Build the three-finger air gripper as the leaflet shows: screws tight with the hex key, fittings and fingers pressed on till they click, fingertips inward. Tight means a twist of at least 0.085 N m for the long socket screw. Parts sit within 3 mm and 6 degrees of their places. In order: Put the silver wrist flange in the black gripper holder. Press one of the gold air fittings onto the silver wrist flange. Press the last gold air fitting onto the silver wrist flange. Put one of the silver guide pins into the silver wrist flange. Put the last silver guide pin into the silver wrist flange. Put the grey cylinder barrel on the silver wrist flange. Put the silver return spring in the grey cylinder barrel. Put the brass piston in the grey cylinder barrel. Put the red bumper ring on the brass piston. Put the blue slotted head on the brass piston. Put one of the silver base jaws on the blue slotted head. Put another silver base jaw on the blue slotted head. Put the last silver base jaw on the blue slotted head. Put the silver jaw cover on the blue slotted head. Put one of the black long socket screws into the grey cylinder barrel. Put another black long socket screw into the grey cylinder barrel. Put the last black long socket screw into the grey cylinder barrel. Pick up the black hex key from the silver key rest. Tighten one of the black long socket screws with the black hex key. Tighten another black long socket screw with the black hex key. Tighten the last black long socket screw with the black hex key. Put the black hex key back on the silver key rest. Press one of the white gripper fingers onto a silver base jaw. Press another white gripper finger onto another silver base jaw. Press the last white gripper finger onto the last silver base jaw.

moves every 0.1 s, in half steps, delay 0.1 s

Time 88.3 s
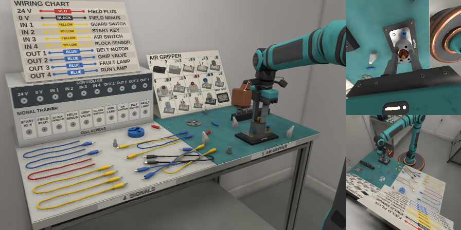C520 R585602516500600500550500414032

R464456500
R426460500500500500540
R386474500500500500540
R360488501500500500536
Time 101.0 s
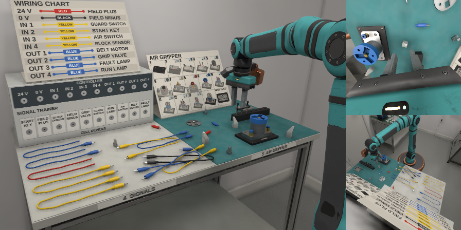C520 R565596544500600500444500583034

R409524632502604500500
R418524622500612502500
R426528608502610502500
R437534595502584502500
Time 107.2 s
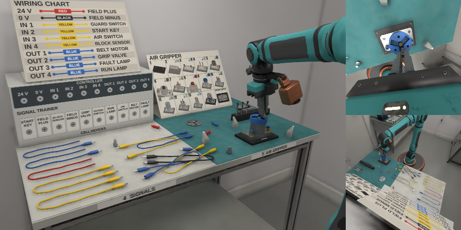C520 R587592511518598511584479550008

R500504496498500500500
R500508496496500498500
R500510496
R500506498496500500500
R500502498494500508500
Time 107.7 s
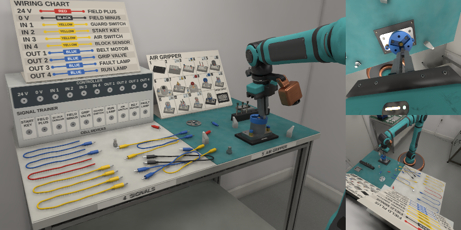C520 R587593511519598509584479550008

R502500498491500518500
R504502500487500525500
R504502500484500529500
R504504500487500523500
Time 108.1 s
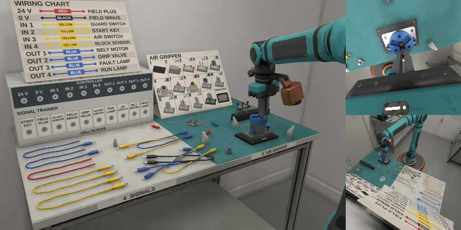C520 R587594511508600503585492551008

R502504500491500516500
hold
hold
hold
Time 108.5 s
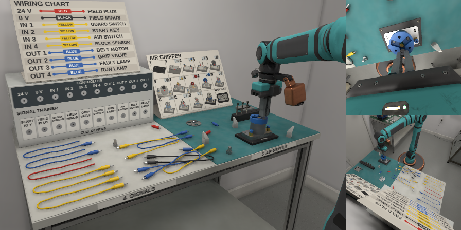C520 R587595511501600498586500552008

hold
R500502498
R502506500498500500500
R502508500
R502506500498500500514
R500502498500500500509
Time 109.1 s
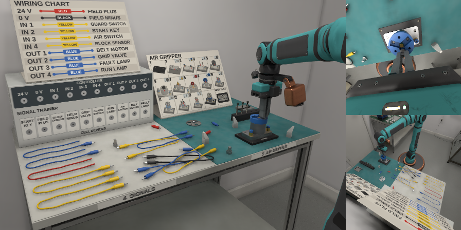C520 R587596512501600498586501552008

hold
hold
hold
hold
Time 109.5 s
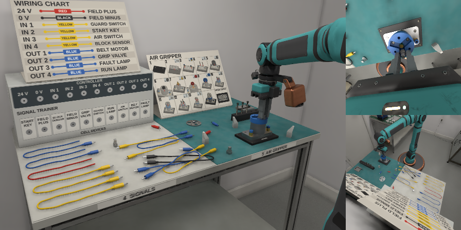C520 R587596512501600498586500551017

hold
hold
hold
R498498498
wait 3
R500480498
R496464496500498500500
R479458481500486500500
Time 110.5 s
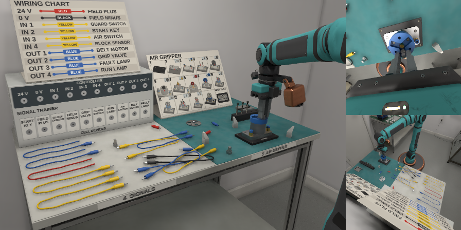C520 R587596512501600498586500552017

R462466464500466500506
R456480458500432500500
R458494460502400500500
R464504466502378502500
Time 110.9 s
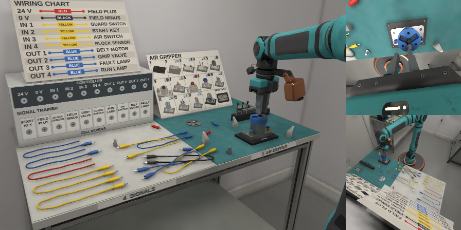C520 R583590508501600498577500564023

R464508466502368502500
R462512466500366502500
R458514462500364500500
R454518460500364500500
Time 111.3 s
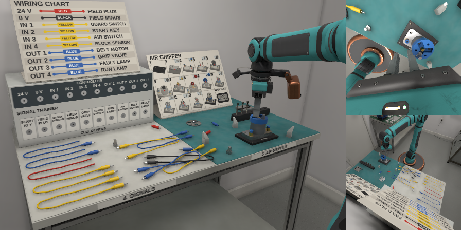C520 R576592501502600500507500600023

R452518455500364502500
R450522455500366502500
R450522455500366502500
R452522457500366502500
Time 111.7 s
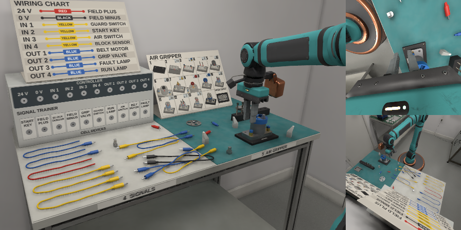C520 R569595496501600500444501583023

R456520460500364502500
R462518464500364502500
R466518466498366502500
R469516470498366502500
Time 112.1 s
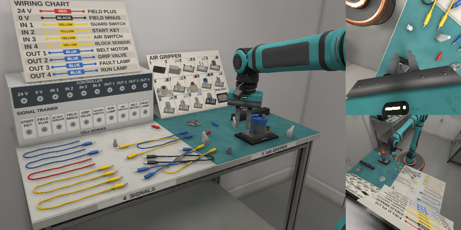C520 R561599488501600501401501512023

R469518472498372502500
R462528466500402502500
R456542460500440500500
R462546466500472500500
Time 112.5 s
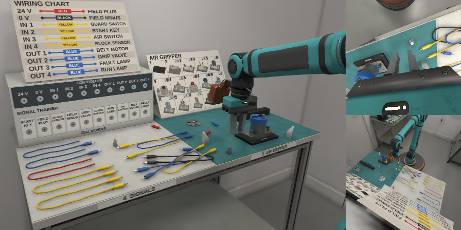C520 R556602484500600500412500452023

R475542477
hold
R496512496
hold
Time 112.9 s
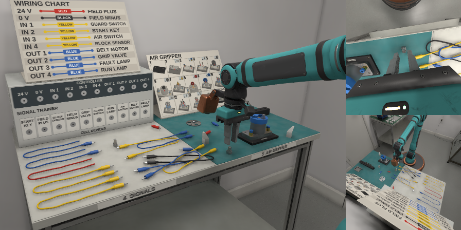C520 R551609480501600500419501442023

hold
hold
R500508496
R500518496
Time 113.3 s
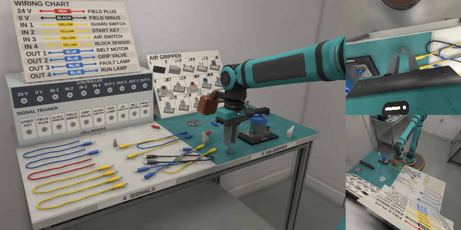C520 R551610480500600500419500442023

R500528496
R500528498
R500522498
R500512498500500500477
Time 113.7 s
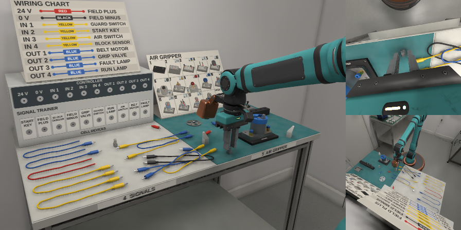C520 R551614480501600500419500442023

hold
R500500498
hold
hold
hold
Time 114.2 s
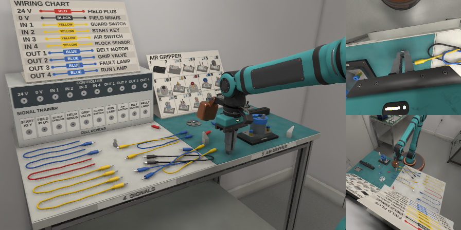C520 R551615480501600500419500442008

R502482500
R504466502
R513446513
R521442519
R519454519
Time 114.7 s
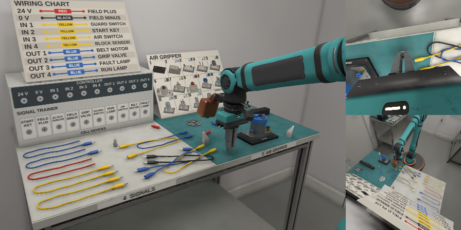C520 R552610481500600500419500442008

hold
hold
hold
hold
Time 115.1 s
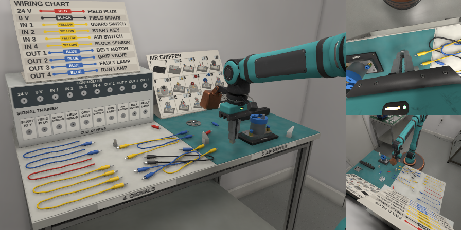C520 R554606483501600500419500442008

R509484511500520502500
R521472521498542504500
R528464533498576508500
R534464538497602510500
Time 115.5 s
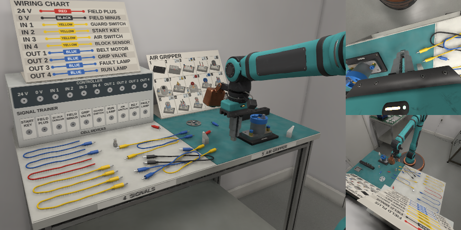C520 R555604485499600499412499453008

R538462546499622512500
R543462552501630512500
R549460561503632512500
R553462565505632510500
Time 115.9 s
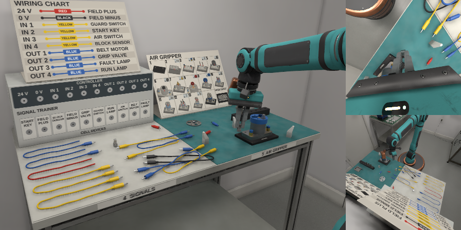C520 R562597494491600502404491527008

R555464565507632510500
R553466563510634509500
R549472557512634507500
R545476552512630505500
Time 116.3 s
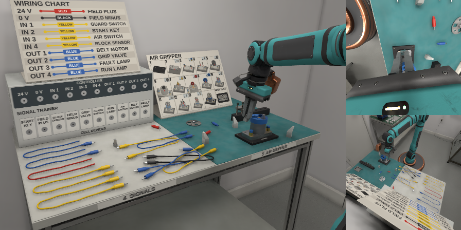C520 R571592505491599513449484584008

R547482553510604503500
R547488553508576500500
R540502542504542500500
R527514527
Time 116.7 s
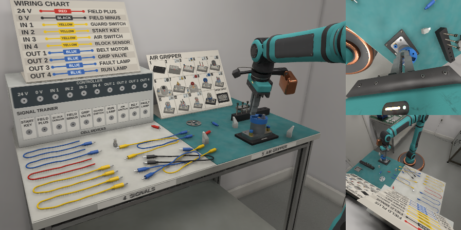C520 R578590513499598520495480598008

R513514513502506500500
hold
hold
R500498498
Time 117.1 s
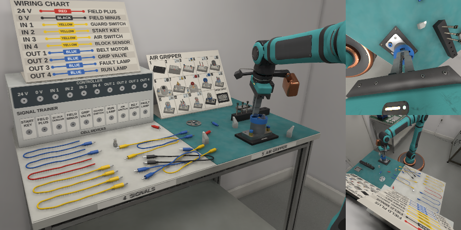C520 R580592515499598521498479598008

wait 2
R498502498
R498506498
R498508498
R500506498498500500500
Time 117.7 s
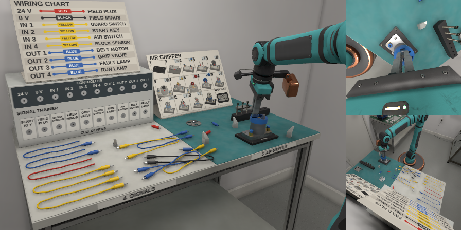C520 R579593515499598521498479598008

R500502498490500499500
R500502498480500499500
R500502500472500499500
R500504502468500500500
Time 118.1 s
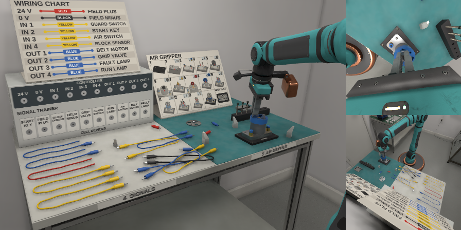C520 R579594515500599513498487599008

R500504502472500501500
hold
R500500500490500499500
hold
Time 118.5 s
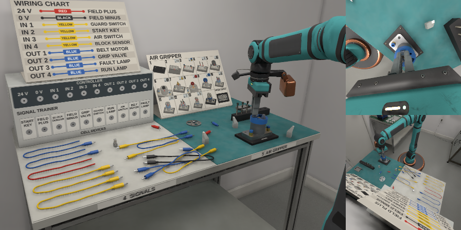C520 R579595516500600501498499600008

hold
hold
hold
R500502498500500498500
R500506496
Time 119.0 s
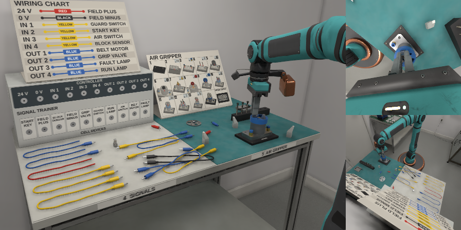C520 R579595516500600500498500600008

R500508498500502496500
R500506498500502498514
R500502498500500498509
R500500498500500500500
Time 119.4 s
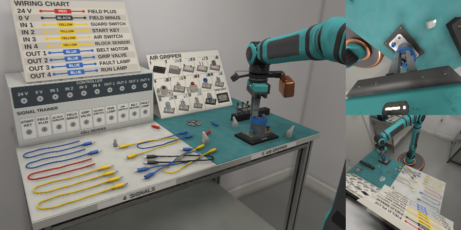C520 R579596516502600500499501600016

hold
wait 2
R502482498
R496466498
R464452492
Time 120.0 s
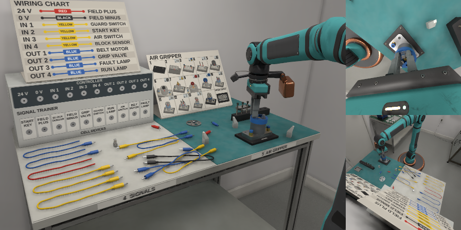C520 R579596516501600499499501600017

R433450487500494500500
R421464484500460500500
R427480484500422500506
R435494487500390502500
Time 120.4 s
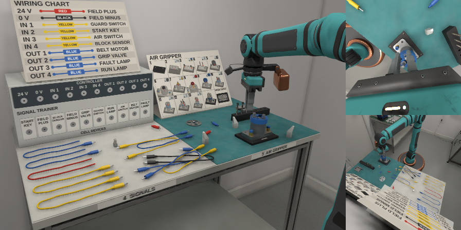C520 R570588514502600500488500599017

R433502487500376502500
R421506484500372502500
R407510481500370502500
R395512479500370502500
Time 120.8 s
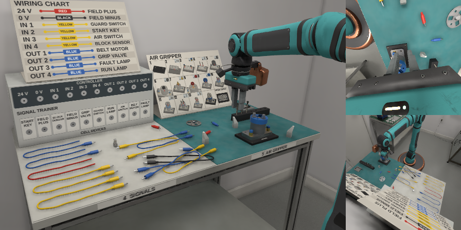C520 R558589512501600500429501570023

R387514476500370502500
R383514476500370502500
R383514478500368502500
R383514480500368502500
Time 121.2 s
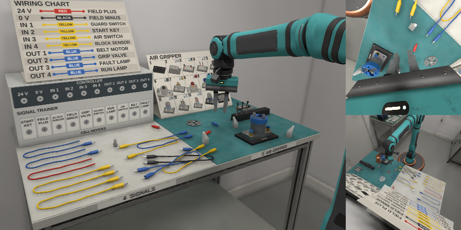C520 R540591508501600501400501504023

R383512478500368502500
R383512476500370502500
R385512476498370502500
R385514476498370502500
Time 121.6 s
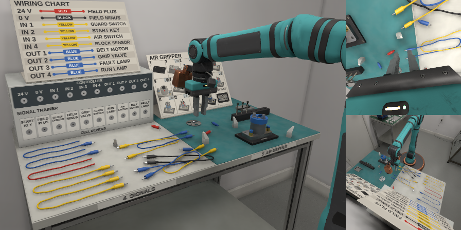C520 R521594505500600501424501435023

R385514476498370502500
R385514476500370502500
R385512476500370500500
R385512476500368500500
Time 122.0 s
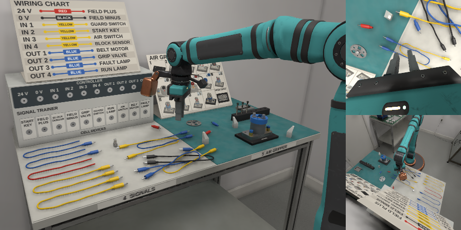C520 R503596501500600501487501401023

R383512478498368500500
R383514478498368500500
R383514478498370502500
R387514478498370502500
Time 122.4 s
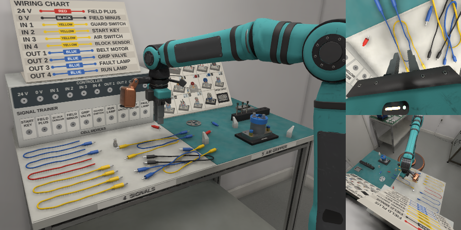C520 R487598498501600501549500413023

R395514479500370502500
R409510481500370500500
R425510484500372500500
R435508487500378500500
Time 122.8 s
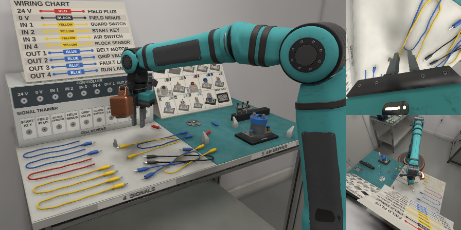C520 R467601494500600501597500477023

R437512487500390500500
R431520486500424500500
R425530484500458500500
R441536487
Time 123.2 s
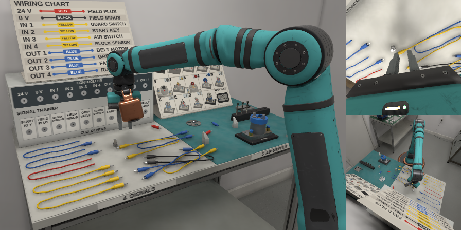C520 R458603493500600500595500530023

R464534490
R486522493
hold
hold
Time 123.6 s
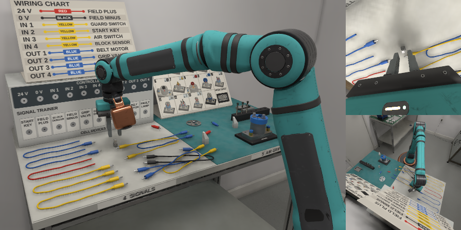C520 R450609491500600500593499537023

hold
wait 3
R504496500
hold
hold
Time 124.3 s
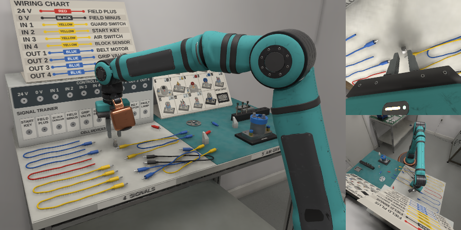C520 R450610491500600500593500536023

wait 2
R502508498500504500500
R502518498500508500500
R504526498
R504528500
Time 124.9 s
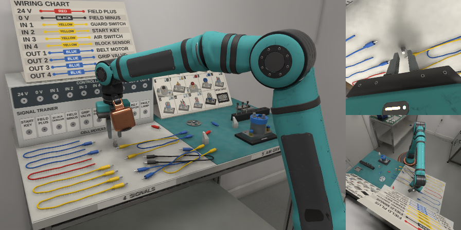C520 R450612491500600500594500534023

R504520500
R502512500500500500477
R502504498
hold
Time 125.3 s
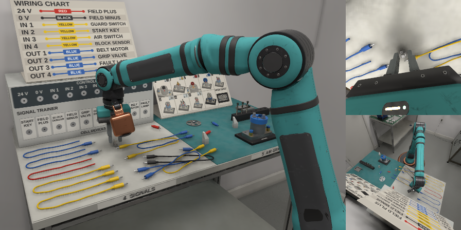C520 R450615491500600500594500533009

hold
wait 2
R502482498
R502466498
R504442498
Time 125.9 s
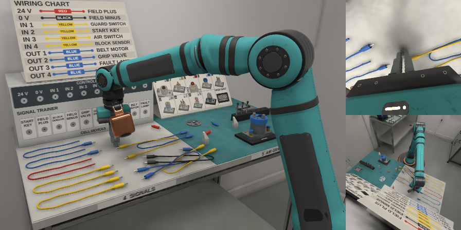C520 R450615491500600500594499533008

R506434500
R506446500
R504468500
hold
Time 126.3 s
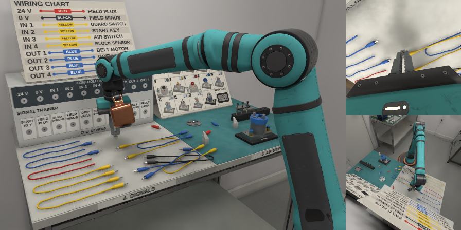C520 R451606491500600500594500533008

hold
R502494498
hold
hold
R508468498
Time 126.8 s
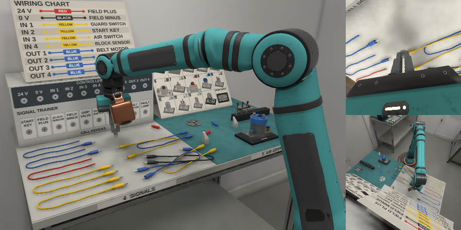C520 R451605491500600500594499533008

R516440501
R532406504
R550394507500502502500
R577400514500512504500
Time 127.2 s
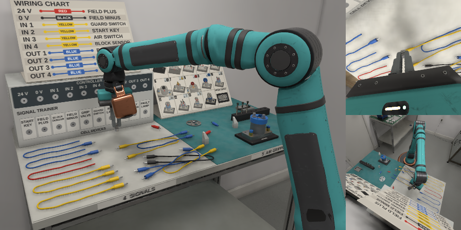C520 R453596492500600500594500533008

R605416519500522506500
R633442525498528506500
R649466526498530506500
R657484528500530506500
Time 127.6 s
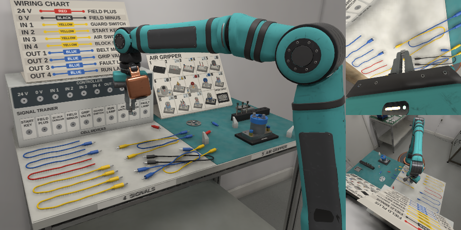C520 R470583495497600500597503522008

R659494528500530506500
R661498528500528506500
R661500530500528506500
R663498530502528506500
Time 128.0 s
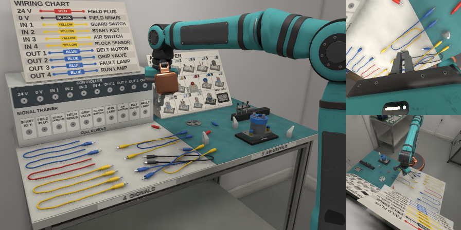C520 R495582500493600499600507506008

R663498530502528506500
R663496528502528506500
R663496530502528506500
R663496530502528506500
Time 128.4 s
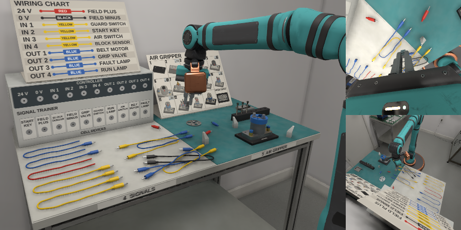C520 R521582506489599501599512491008

R663500532502528504500
R663500532502528504500
R661500532502528504500
R661498532502530506500
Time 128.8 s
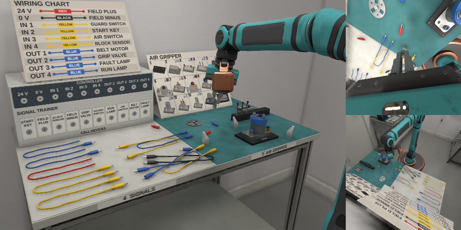C520 R547582511485599504596515476008

R659498532504530506500
R655504532504532506500
R645512529504530504500
R623530524504524502500
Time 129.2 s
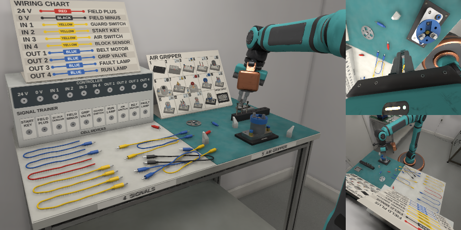C520 R572583517482598508590520460008

R597546519
R564548511
R534542506
R514526501
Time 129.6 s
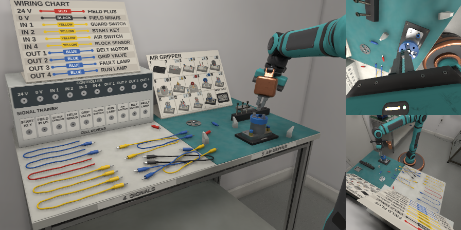C520 R587590520481598510586521453008

hold
hold
hold
hold
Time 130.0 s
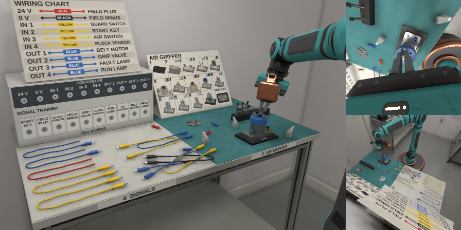C520 R588592520482598510586521453008

hold
R498498498
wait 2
R498502498500498500500
R498506498
R498508498
hold
R500502498494500492500
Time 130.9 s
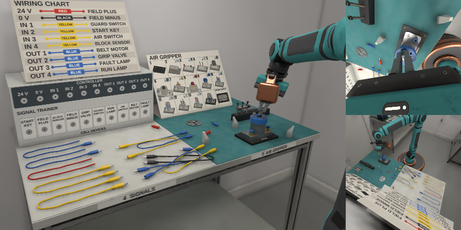C520 R588593520482598510586521454008

R500500498491500484500
R498502500485500475500
R496502500485500471500
R496502502487500475500
